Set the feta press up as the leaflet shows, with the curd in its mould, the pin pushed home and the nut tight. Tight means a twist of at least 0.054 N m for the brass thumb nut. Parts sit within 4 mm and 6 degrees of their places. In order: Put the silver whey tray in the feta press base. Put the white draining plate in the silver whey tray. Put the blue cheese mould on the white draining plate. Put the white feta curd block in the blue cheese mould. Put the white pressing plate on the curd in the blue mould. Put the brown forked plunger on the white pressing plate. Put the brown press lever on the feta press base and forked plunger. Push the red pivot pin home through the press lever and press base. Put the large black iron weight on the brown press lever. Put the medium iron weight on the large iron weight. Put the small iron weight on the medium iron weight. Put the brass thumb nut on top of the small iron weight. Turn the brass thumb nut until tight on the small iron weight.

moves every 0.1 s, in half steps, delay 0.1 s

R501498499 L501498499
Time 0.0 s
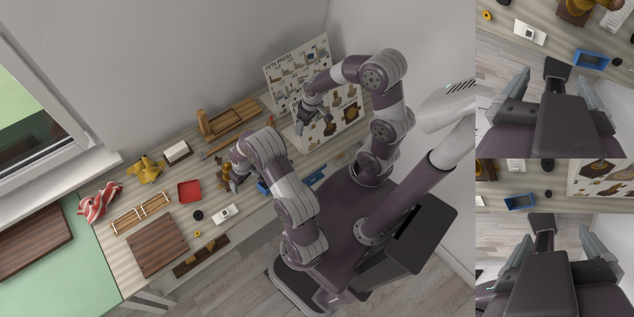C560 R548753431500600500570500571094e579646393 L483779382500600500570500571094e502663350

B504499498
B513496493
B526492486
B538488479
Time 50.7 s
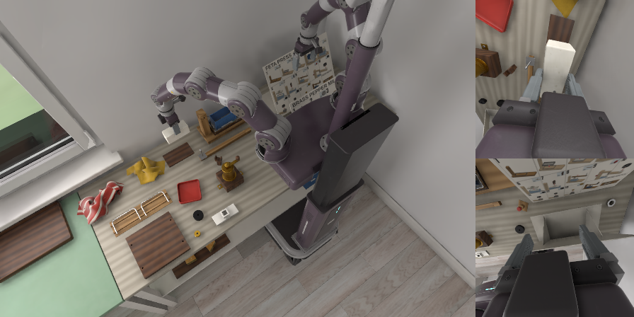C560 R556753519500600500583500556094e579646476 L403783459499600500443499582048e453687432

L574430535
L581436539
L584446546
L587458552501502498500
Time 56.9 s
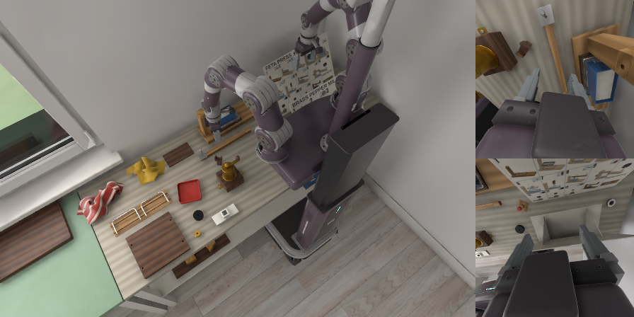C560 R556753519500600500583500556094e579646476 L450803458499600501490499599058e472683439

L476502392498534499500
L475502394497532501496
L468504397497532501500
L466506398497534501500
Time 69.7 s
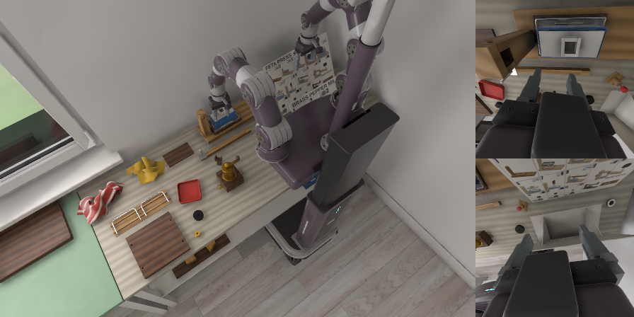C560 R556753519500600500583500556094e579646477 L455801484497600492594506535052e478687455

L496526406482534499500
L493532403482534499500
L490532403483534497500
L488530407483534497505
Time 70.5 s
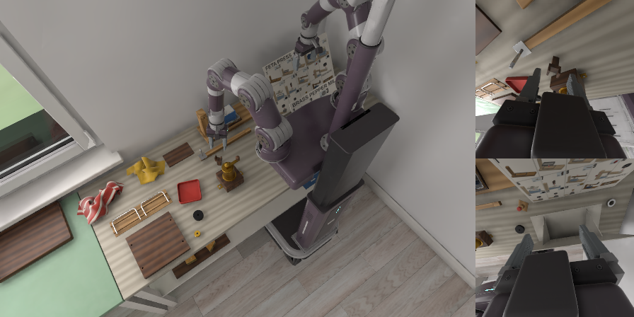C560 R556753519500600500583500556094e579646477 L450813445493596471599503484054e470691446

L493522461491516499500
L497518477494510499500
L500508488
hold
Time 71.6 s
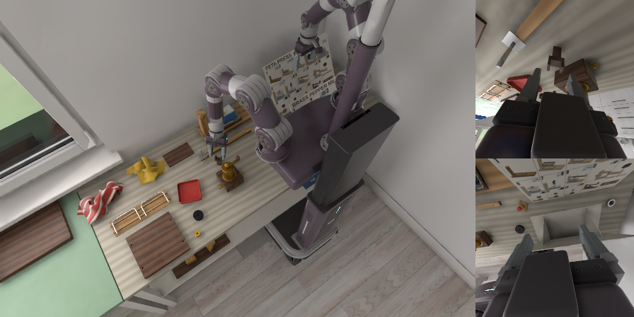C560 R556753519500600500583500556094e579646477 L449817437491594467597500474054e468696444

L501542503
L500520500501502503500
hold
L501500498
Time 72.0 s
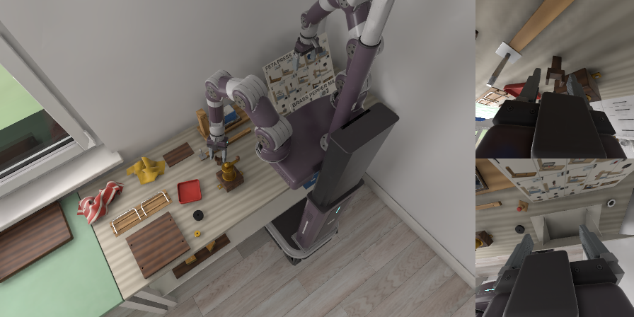C560 R556753519500600500583500556094e579646477 L449826438491594466596500474054e467704445

hold
L501500498
L501500498500500500467
hold
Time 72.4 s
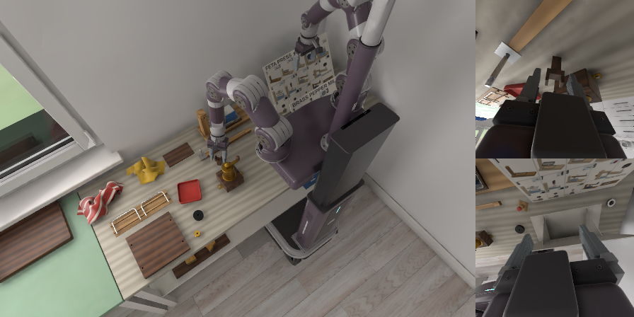C560 R556753519500600500583500556094e579646477 L449826438490594467596500473054e467705445

hold
hold
hold
L501496498
L501492498
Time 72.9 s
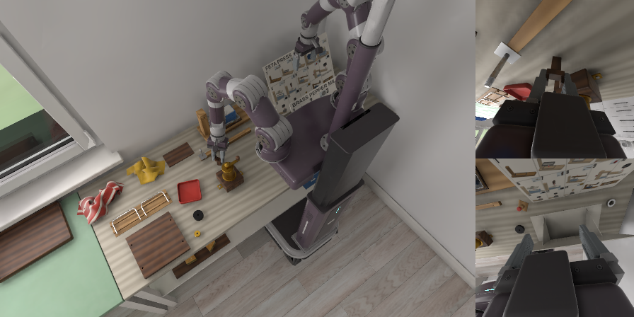C560 R556753519500600500583500556094e579646477 L449826438490594467596500473033e467705445

L501472498
L503454499
L503464499
hold
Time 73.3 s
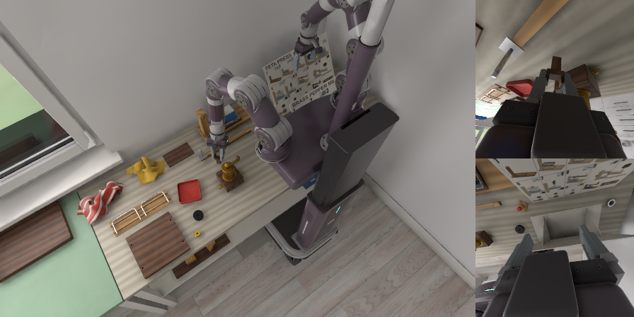C560 R556753519500600500583500556094e579646477 L449820438490594467596501473033e468698444

hold
hold
L502482508501504498500
L504466521503510499500
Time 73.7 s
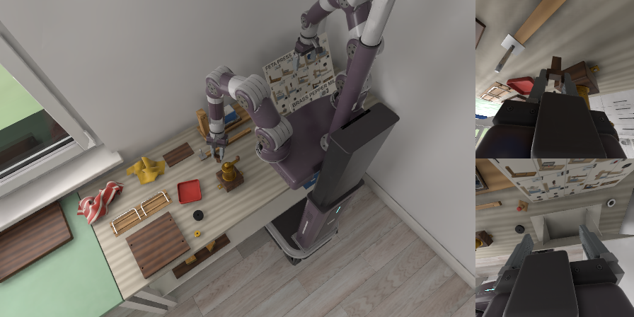C560 R556753519500600500583500556094e579646477 L449819438491594467596500473033e468697445

L509460540503518499500
L513458559501522498500
L512452577501526498500
L510448588501530498500
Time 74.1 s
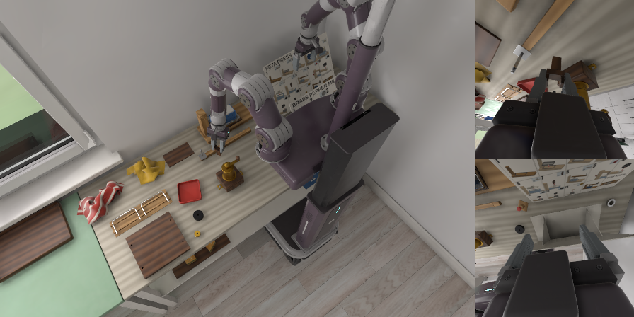C560 R556753519500600500583500556094e579646477 L451810448486594470591500459033e474689449

L504444591501530498500
L498440590501530498500
L498442592502532501500
L501450596502532501500
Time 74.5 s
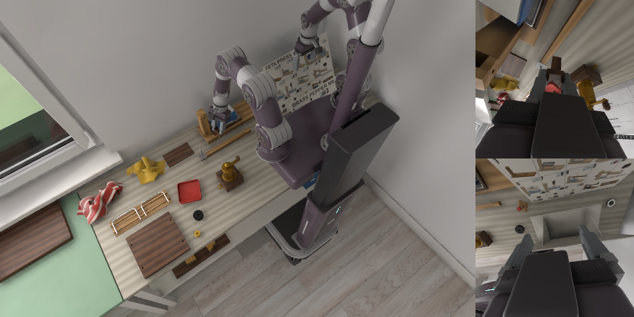C560 R556753519500600500583500556094e579646477 L451799466481595473581500442033e479684454

L506462599500530500500
L507474597500528500500
L507486586499526502500
L507496570501522503500
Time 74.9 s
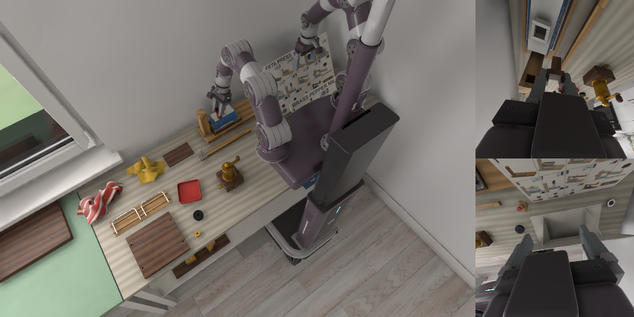C560 R556753519500600500583500556094e579646476 L452791487475594478566499425033e485683460

L505506550502516501500
L502512532502512501500
L501508514
L501502503
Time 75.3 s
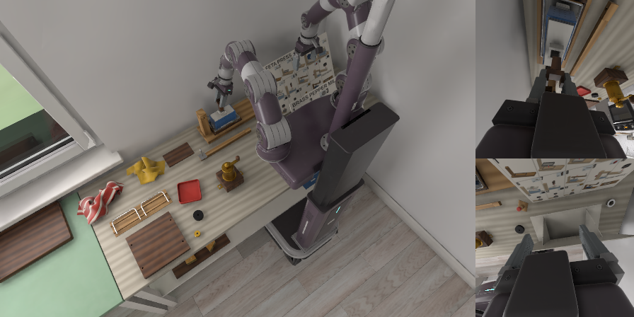C560 R556753519500600500583500556094e579646476 L453792499472594481556500417033e487688465

hold
hold
hold
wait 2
L499506497
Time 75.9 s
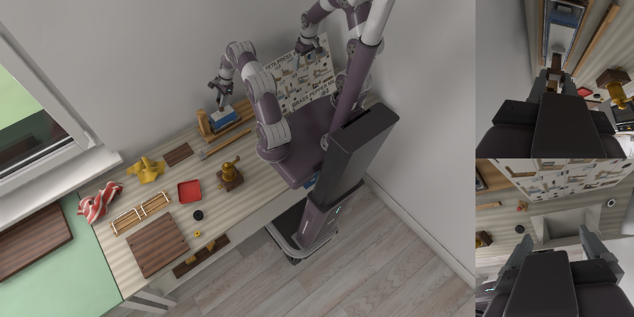C560 R556753519500600500583500556094e579646476 L453792500472594481555500417033e487689466

L499512497
L502512497
L502508497
L501508498
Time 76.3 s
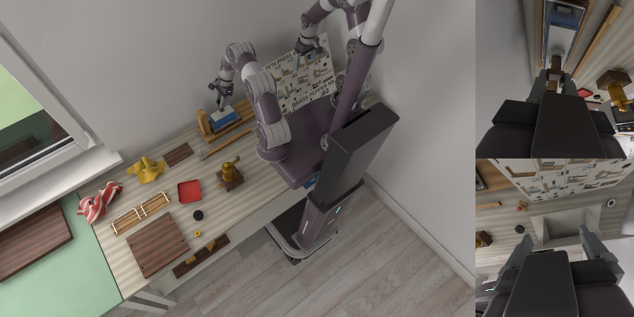C560 R556753519500600500583500556094e579646476 L453795500471594481555500416033e487690466

L501510498
hold
hold
hold
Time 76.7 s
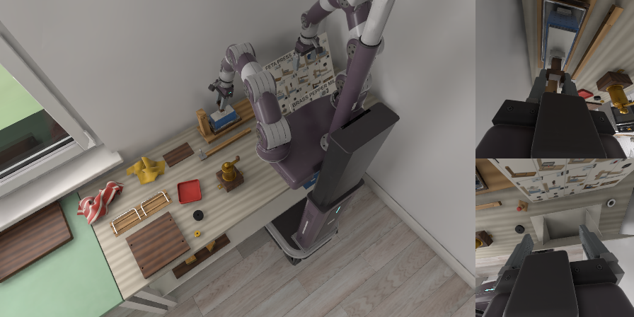C560 R556753519500600500583500556094e579646476 L453797500471594481555500417033e487692467

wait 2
L499506497
L498514496
L499512497
L501506498
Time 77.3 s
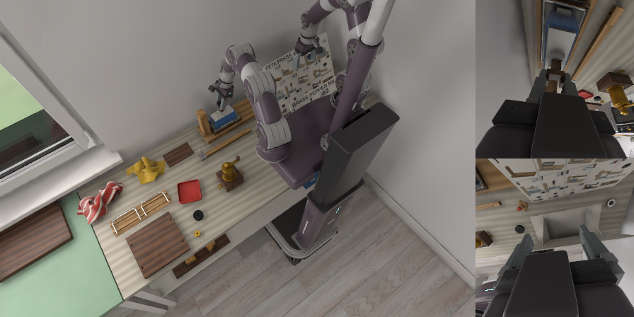C560 R556753519500600500583500556094e579646476 L453799500472594481555500417033e487693467

hold
L499500497500500500515
hold
hold
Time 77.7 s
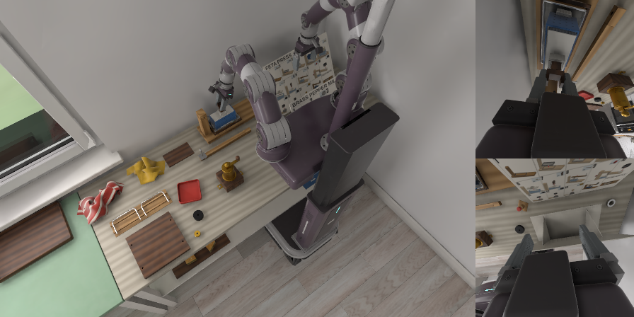C560 R556753519500600500583500556094e579646476 L453799500472594481555500417035e487694467

hold
L501494498
L501472498
L500452496
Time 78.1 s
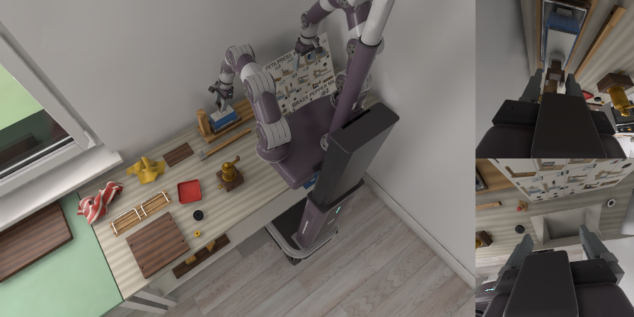C560 R556753519500600500583500556094e579646476 L453799500472594481555500417048e487694467

L498450480502500497500
L494460464504500493500
L490476450504500493500
L490490443503500490503
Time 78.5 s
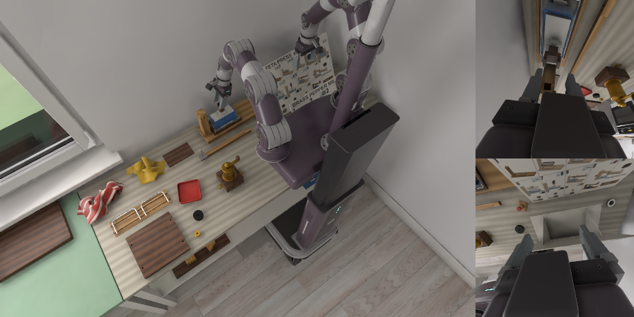C560 R556753519500600500583500556094e579646476 L452789495474595484555501416048e486684462

L495508434504500489500
L500526426506500490493
L500542426506500490500
L499556432507500488497
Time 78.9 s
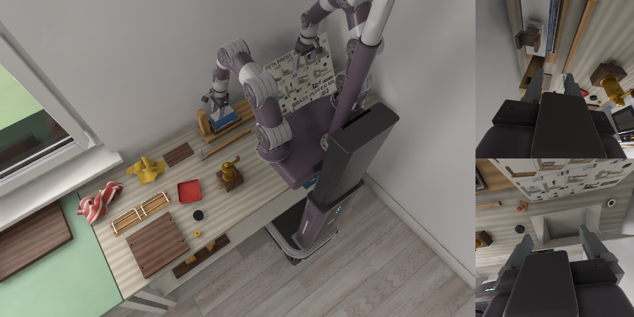C560 R556753519500600500583500556094e579646477 L451793480482598488555500416044e482679455

L498570441507500488500
L495580446507500488500
L490584454508500486500
L489584461509500489500
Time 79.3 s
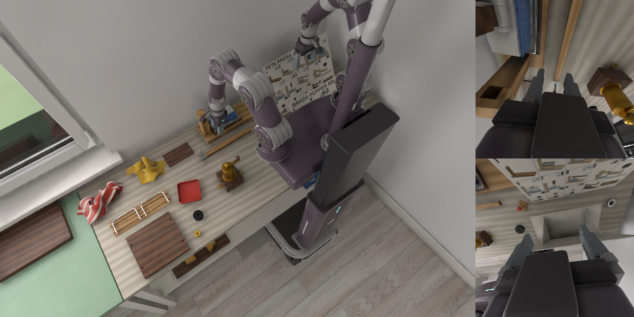C560 R556753519500600500583500556094e579646477 L449811467493600494555499416041e470689451

L489574468508500491500
L493560473507500492503
L495546481506500494500
Re498500503 L496534488505500496496e482534491
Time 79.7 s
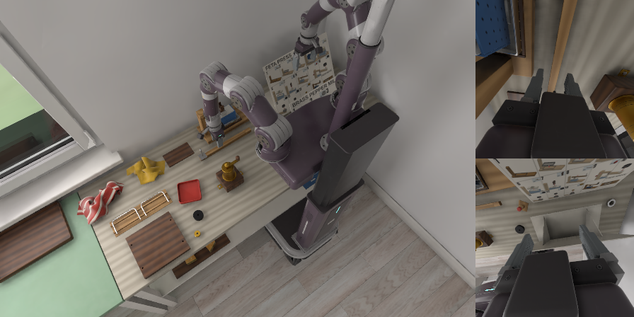C560 R556753519500600500583500556094e579646476 L448825461499600498555499416044e462698450

L497518493
hold
hold
hold
hold
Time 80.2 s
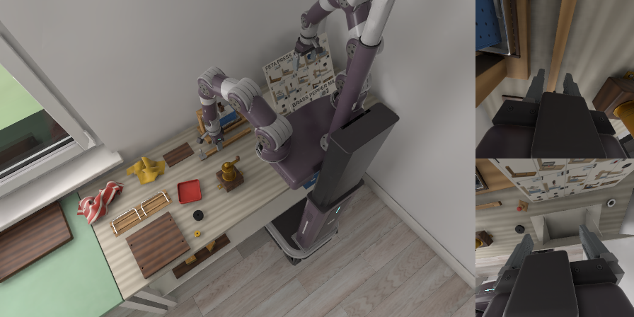C560 R556753519500600500583500556094e579646477 L447828460500600500555500416040e459703449

hold
L502524501
L503548502
L503540499
L500520500
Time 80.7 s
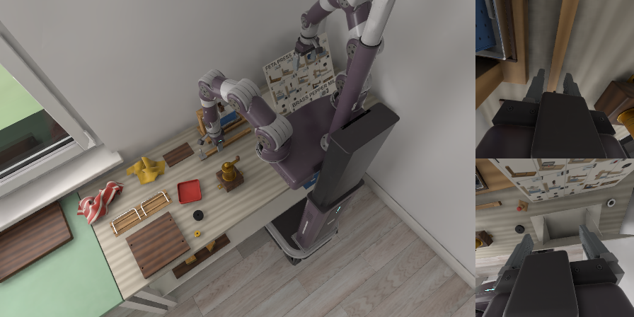C560 R556753519500600500583500556094e579646477 L447834461500600500555500416040e459708450

L500508500
L503502499
hold
hold
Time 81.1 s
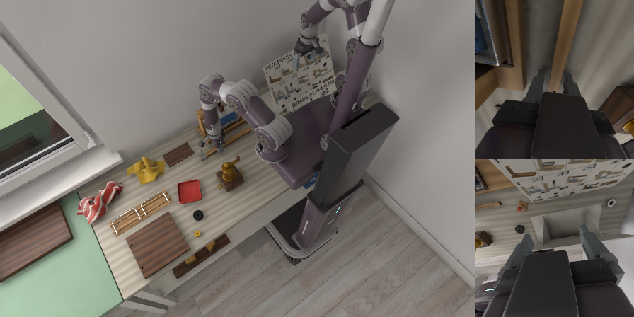C560 R556753519500600500583500556094e579646477 L447837461500600500555500416040e459711450

L500498500500500500468
hold
hold
L501500498
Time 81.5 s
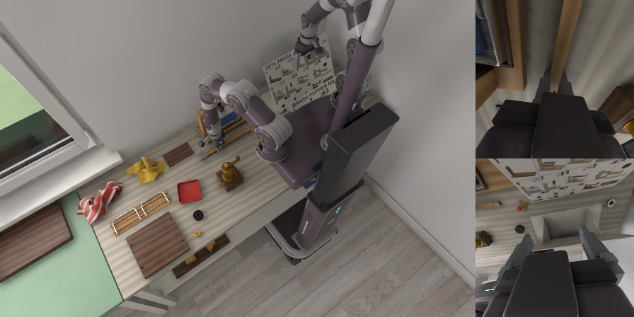C560 R556753519500600500583500556094e579646477 L447837461500600500555500416019e459711450

hold
hold
L501494498
L501474498
L501454498
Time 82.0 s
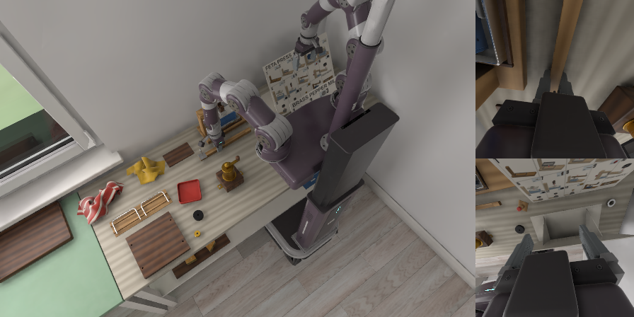C560 R556753519500600500583500556094e579646477 L447835461500600500555500416019e459709450

L502464497
hold
hold
L500498500
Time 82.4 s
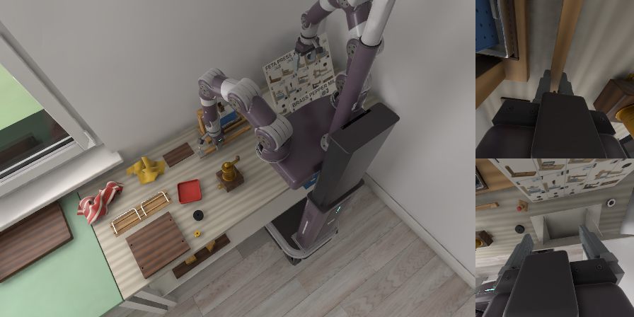C560 R556753519500600500583500556094e579646477 L447830461500600500555500416019e459705449

L502494501
L503482499500492500500
L505468499500484500500
L507456500500478500500
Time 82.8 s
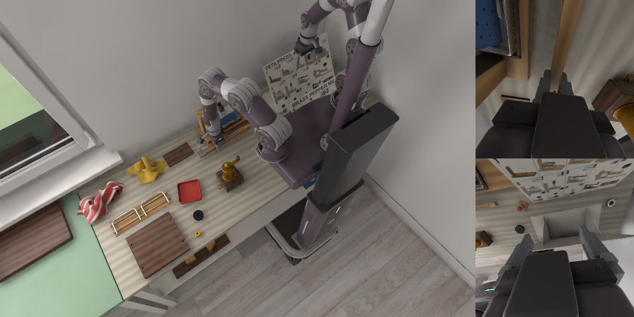C560 R556753519500600500583500556094e579646477 L447827461500600500560500420019e460702449

L507446500500474500500
L511436497500468500500
L516428496500464500500
L523426493499462497500
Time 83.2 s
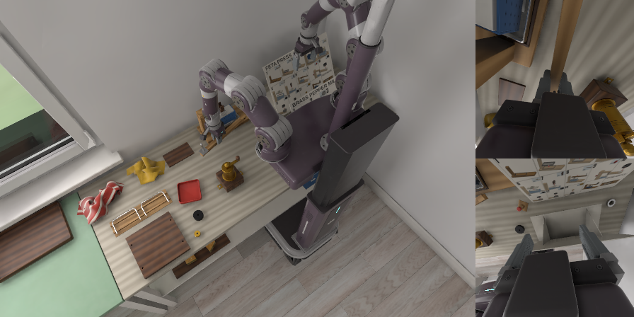C560 R556753519500600500583500556094e579646477 L449816461499600500575501433019e463693448

L527430490499462497500
L533434492498462499500
L537438492498464499500
L541440490501464498500
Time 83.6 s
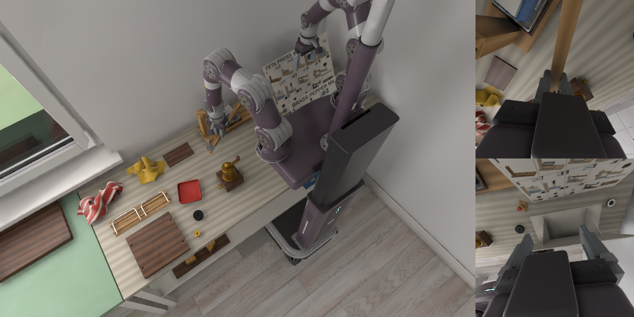C560 R556753519500600500583500556094e579646477 L455801459499600500591500457019e469679444

L546442486501462498500
L550444483498462499500
L552446482498462499500
L556450485501462498500
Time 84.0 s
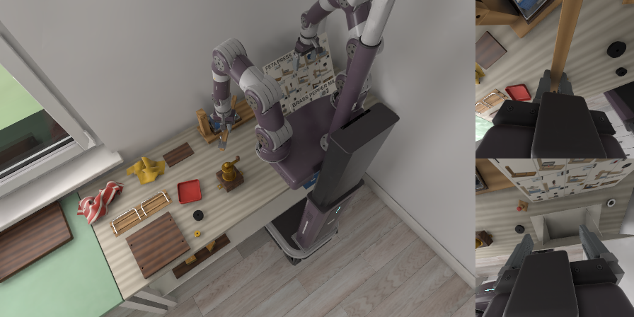C560 R556753519500600500583500556094e579646477 L465789456499600500599501485019e479667440

L558452486501464498500
L558452488499464497500
L558452488499462497500
L560450489501462498500
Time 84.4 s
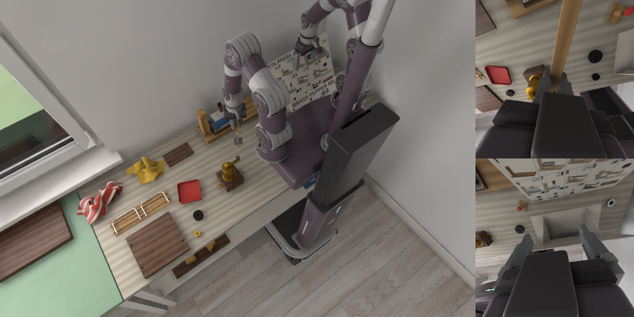C560 R556753519500600500583500556094e578646477 L477778454499600500599501513019e490657434

L560450494501462498500
L558452500499462497500
L556454508499464497500
L555456521501464498500
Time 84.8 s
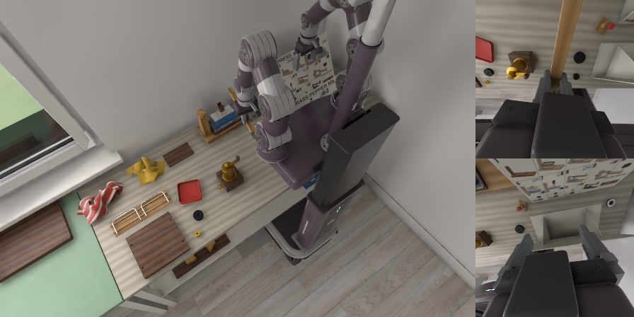C560 R556753519500600500583500556094e578646477 L489768453499600500591501541019e501649425

L553458532501462498500
Re500502500 L546466544501462498500e517488506
L540474554501462498500
L530480562501462498500
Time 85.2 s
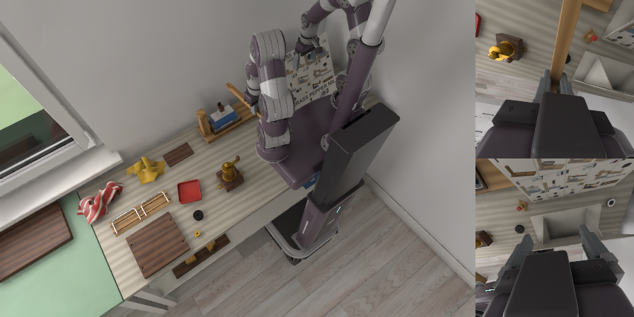C560 R556753519500600500583500556094e579646477 L500759462499600499573501568019e508645423

L522484569501464498500
L510490573501464498500
L500494577503462499500
L493498578503462499500
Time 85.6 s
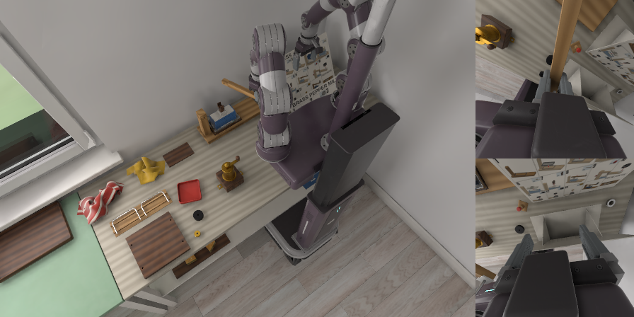C560 R556753519500600500583500556094e579646477 L503757478500600499551501586019e509648433

L486502573503462499500
L477506570502462501500
L469508568502464501500
L461510561502464501500
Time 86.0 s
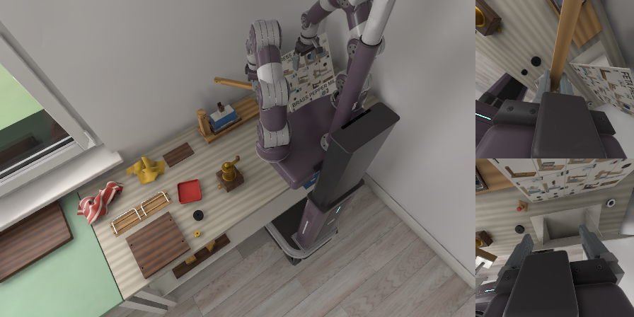C560 R556753519500600500583500556094e579646477 L499758492500600499527501596019e507652441

L457512556503462502500
L455516552503462502500
L454520549502462501500
L453528547502462501500
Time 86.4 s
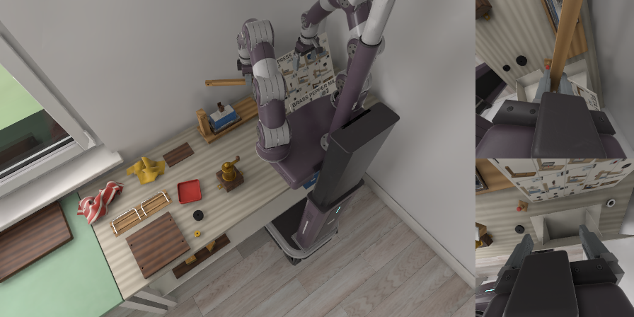C560 R556753519500600500583500556094e579646477 L490762504501600499499501600019e502659451

L457538544502462501500
L464546537503464502500
L472554532503464502500
L478560524502462501500
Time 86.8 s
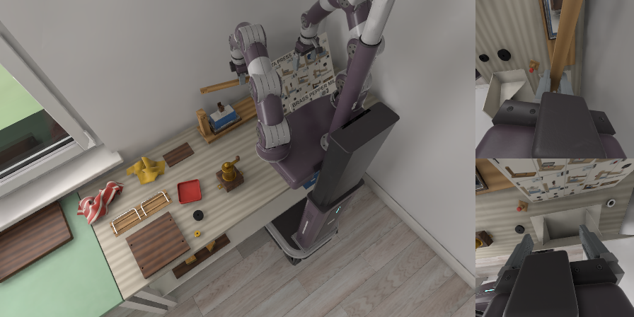C560 R556753519500600500583500556094e579646476 L482771513501600499471501596019e496669460

L484564516502464501500
L488562509502470501500
L491556507502476501500
L495548504502486501500
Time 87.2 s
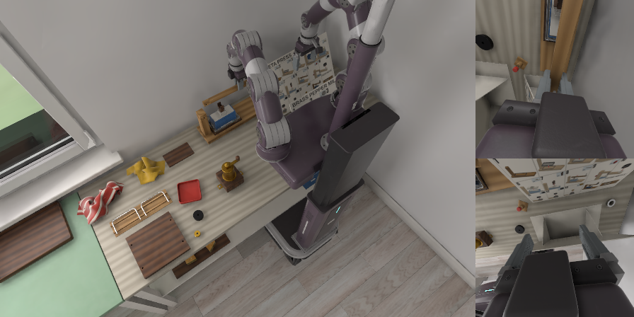C560 R556753519500600500583500556094e579646476 L478785517501600499448501585019e493680466

L497538501
L498522499
hold
hold
